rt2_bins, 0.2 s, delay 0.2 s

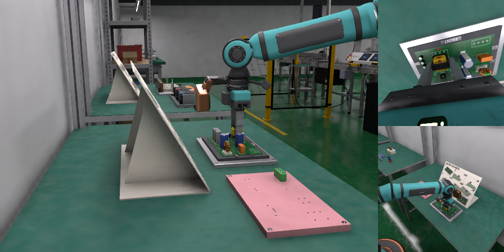R 685 -294 60, -1 0 -100, 11 99 -1, 39. Camera 1104 712 321, -25 -94 -22, -96 26 -1

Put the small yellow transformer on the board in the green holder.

0 127 128 125 128 128 129 187
